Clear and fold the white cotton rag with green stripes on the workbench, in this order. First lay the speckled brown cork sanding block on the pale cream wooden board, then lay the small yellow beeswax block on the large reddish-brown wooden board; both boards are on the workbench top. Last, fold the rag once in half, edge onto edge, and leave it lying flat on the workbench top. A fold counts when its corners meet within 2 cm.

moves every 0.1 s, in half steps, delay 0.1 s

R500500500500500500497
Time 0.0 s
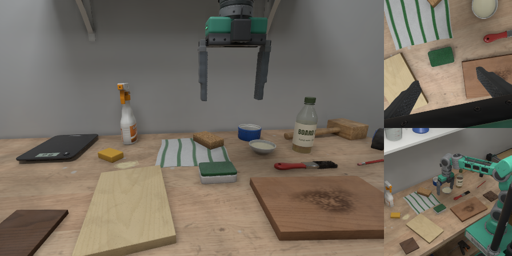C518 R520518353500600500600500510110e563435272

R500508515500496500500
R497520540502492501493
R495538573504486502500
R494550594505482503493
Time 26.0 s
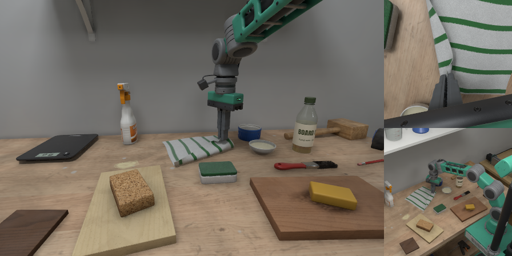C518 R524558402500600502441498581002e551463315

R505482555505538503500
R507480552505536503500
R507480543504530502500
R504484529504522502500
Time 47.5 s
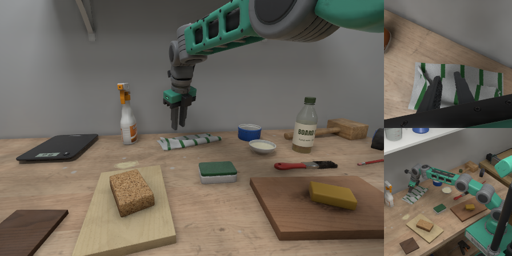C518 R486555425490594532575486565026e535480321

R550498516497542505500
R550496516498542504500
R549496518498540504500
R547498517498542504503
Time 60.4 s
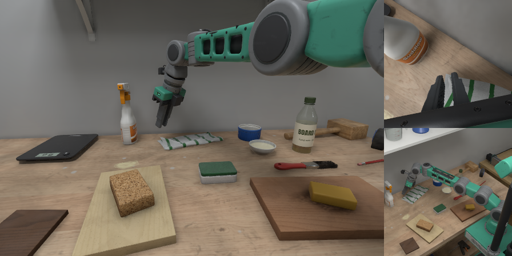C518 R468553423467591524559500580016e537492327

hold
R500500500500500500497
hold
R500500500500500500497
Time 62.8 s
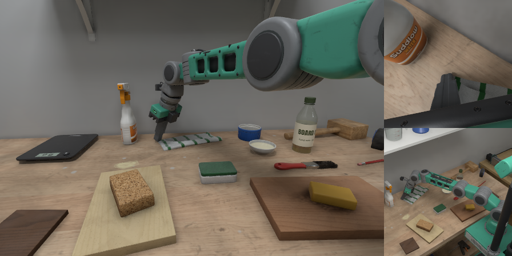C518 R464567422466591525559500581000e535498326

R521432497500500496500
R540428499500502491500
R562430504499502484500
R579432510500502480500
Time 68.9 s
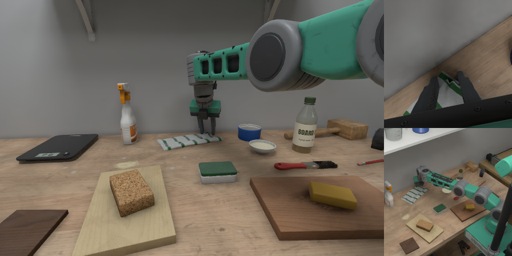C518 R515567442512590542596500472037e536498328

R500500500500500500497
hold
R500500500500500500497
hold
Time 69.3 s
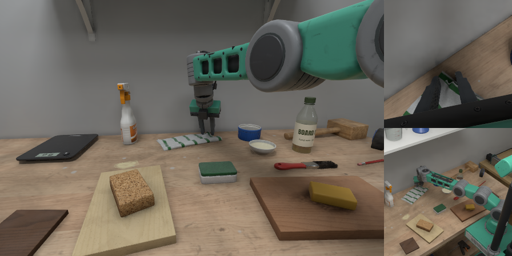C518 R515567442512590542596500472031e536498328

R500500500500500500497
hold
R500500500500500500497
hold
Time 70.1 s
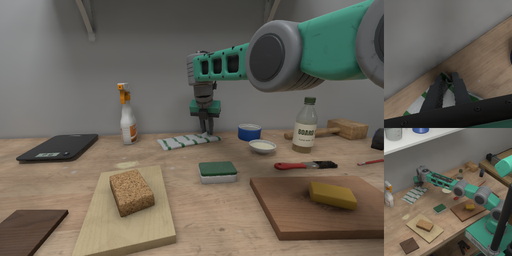C518 R515567442512590542596500472019e536498328

R500500500500500500497
hold
R500500500500500500497
hold
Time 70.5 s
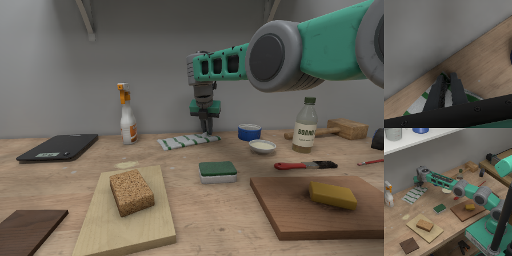C518 R515567442512590542596500472013e536498328

R500500500500500500497
hold
R502500501500500500497
hold
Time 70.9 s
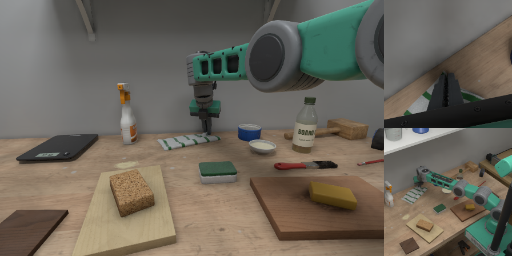C518 R515567442512590542596500472005e536498328

hold
hold
hold
R500492500500496500507
R499486502503490499500
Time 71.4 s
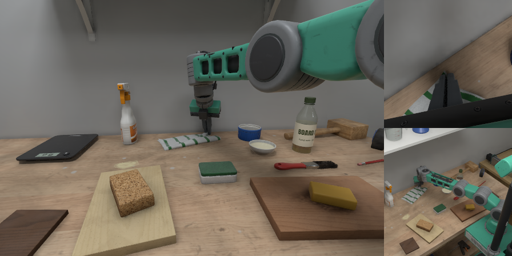C518 R515567442512590542596500472003e536498328

R497484505503488499500
R496488509503488499500
R497494507502492501500
hold
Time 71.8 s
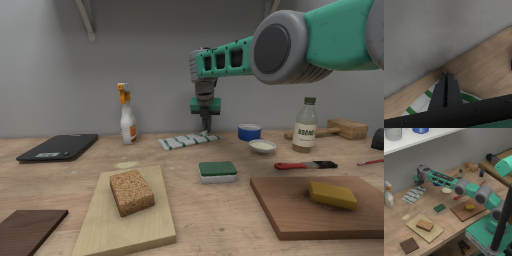C518 R515565443510589544598499479003e538496327

hold
hold
hold
hold
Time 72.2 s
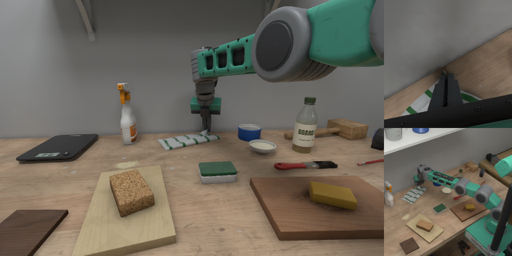C518 R514565443509589545598500480003e538495327

hold
R503504495497504501500
R507508490496508500500
R507510490497508501500
R506510492498506499531
R503506495
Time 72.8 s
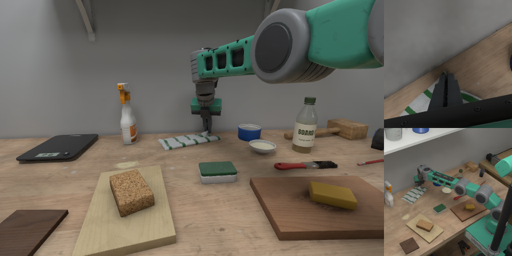C518 R515566442510590543597500477003e538495327

hold
R500502500
hold
hold
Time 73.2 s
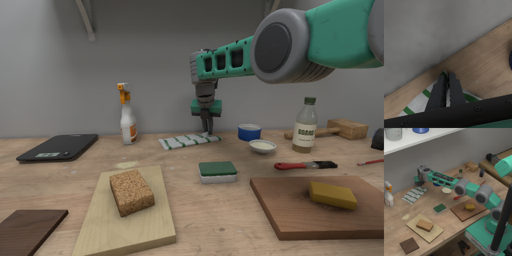C518 R516567441511590543597500475013e538495327

hold
hold
R500496500
R499482497
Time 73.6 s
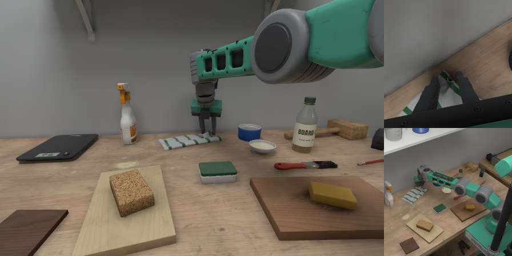C518 R516567441511590543597500475034e538495327

R499466493
R499452493
R501448494
R502452496
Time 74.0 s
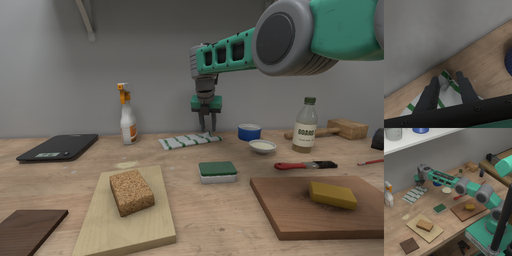C518 R515561440511590543597500476034e538492326

R503460497
R503476497
hold
hold
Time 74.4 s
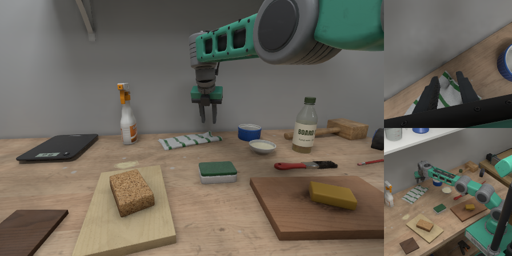C518 R516554440511590543597500476034e538488325

hold
R500500500500500500497
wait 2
R500500500500500500497
hold
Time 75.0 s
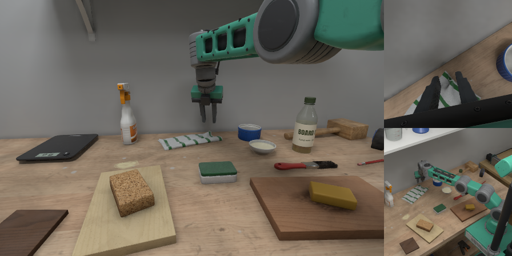C518 R516554440511590543597500475031e538488325

R500500500500500500497
hold
R500500500500500500497
hold
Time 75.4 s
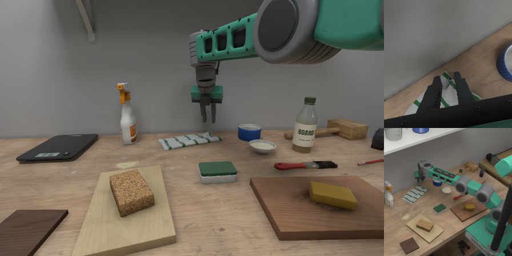C518 R516554440511590543597500475026e538488325

R500500500500500500497
hold
R500500500500500500497
hold
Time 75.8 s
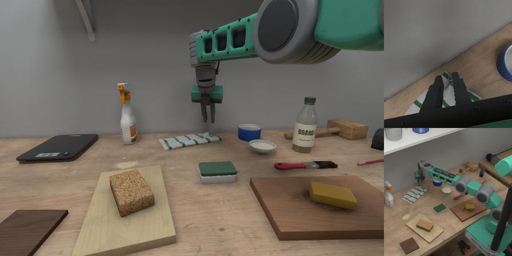C518 R516554440511590543597500475020e538488325

R500500500500500500497
hold
R502500501500500500497
hold
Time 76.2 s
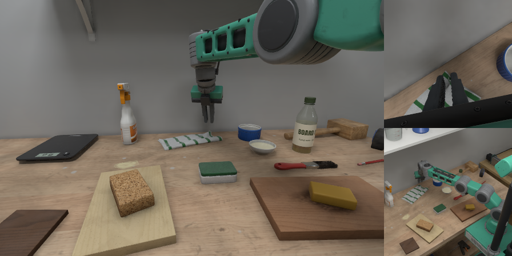C518 R516554440511590543597500475014e538488325

R500500500500500500497
hold
R500500500500500500497
hold
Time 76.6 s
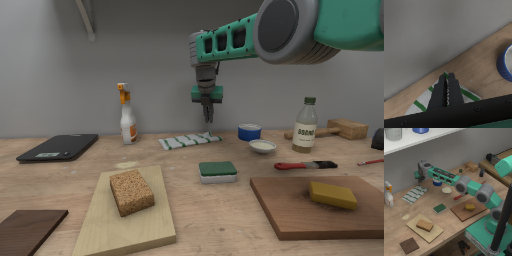C518 R516554440511590543597500475005e538488325

hold
R500506500499496502500
R501518503497488501500
R502530505495484502500
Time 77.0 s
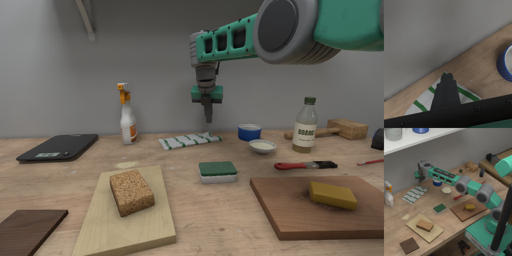C518 R516554440510590543597500476000e538488325

R501538507495482502500
R502542505496488500500
R502536505
R499530506500498500500
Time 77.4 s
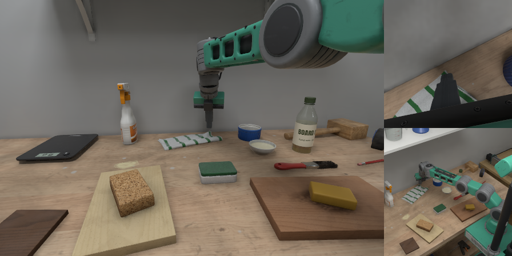C518 R516561441506591540599500486000e541490326

R500526509
R500520513
R499516517
R500512515
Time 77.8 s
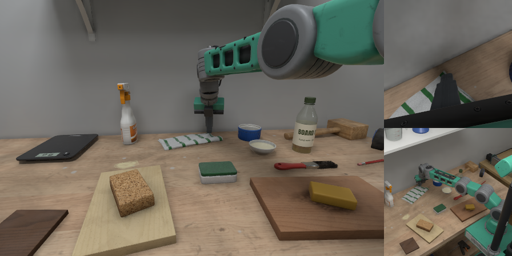C518 R516566442506591540599500487000e541494328

hold
R500486500
R501464494
R504444486498496499510
